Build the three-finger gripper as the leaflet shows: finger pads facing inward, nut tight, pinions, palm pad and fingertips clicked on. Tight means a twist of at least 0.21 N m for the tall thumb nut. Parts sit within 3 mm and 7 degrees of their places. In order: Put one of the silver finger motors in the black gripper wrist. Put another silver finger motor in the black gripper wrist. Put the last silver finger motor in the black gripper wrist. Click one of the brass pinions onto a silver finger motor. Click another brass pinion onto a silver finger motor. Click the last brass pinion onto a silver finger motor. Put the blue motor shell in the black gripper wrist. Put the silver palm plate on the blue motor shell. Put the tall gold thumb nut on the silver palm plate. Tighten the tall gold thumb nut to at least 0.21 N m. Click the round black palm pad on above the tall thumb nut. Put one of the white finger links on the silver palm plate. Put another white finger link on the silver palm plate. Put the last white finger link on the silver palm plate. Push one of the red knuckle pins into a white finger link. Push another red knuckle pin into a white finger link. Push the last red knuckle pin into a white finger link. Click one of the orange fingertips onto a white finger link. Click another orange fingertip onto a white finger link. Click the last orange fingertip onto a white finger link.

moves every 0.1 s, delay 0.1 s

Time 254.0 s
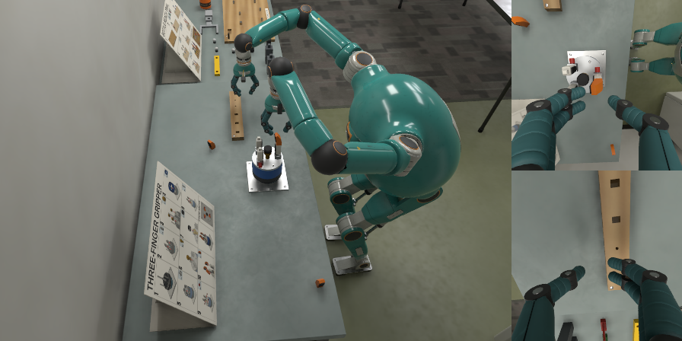C550 R490764588499600500400499498032t500474645i512524646m488524646e552702629 L521723485502600501600498501032t500525645i512476646m488476647e550685420

L478519460500481500500
L477525457500480500500
L478526459499480501500
L477526460499480501500
L477526459499480501500e509511482
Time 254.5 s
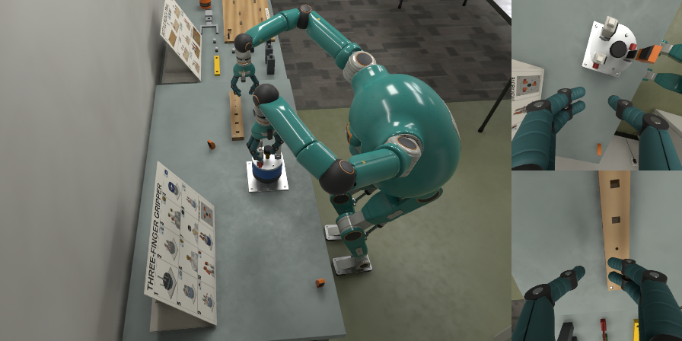C550 R490764588499600500400499498032t500474645i512524646m488524646e552702629 L510730465502600502594498534032t500525645i512476646m488476647e554691408

L477526459500481500500e509510484
L478526460500481500500
L478527459499480501500
L477527459499480501500
L477526459499480500500
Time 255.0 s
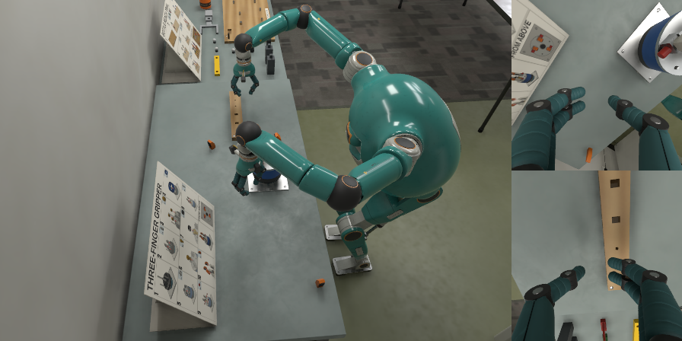C550 R490764588499600500400499498032t500474645i512524646m488524646e552702629 L498745442501600501575498566032t500525645i512476646m488476647e558698400

L478526460499481500500
L478527459499481501500
L477527459500480501500
L477526460500480501500
L482520469499485501500
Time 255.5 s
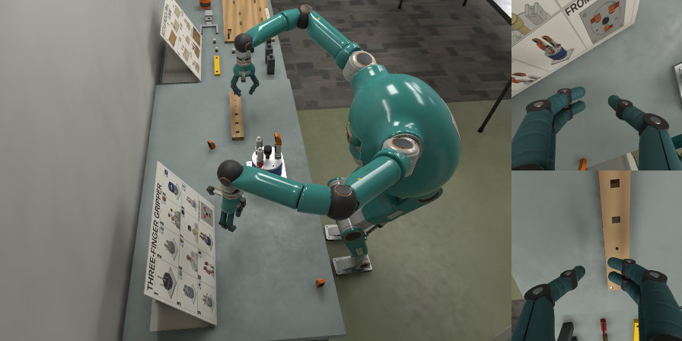C550 R490764588499600500400499498032t500474645i512524646m488524646e552702629 L484761417501600501541498591032t500525645i512476646m488476647e556705398

L492510485
hold
L500499500
hold
hold
B500498503
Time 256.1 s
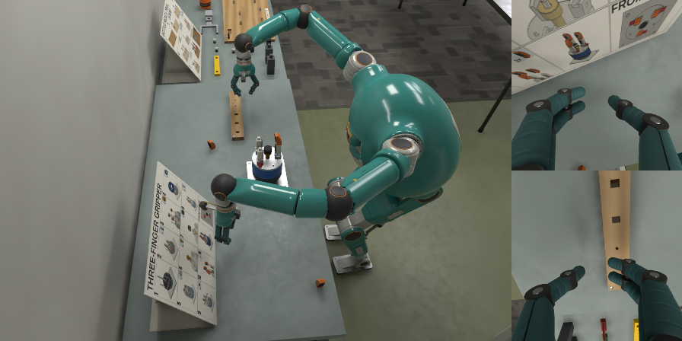C550 R490764588499600500400499498032t500474645i512524646m488524646e552702629 L481765411500600500533500595032t500525645i512476646m488476647e555708400

L501500500500499500500 B501495512
B502489525
B502483538
B503479549
B504475558
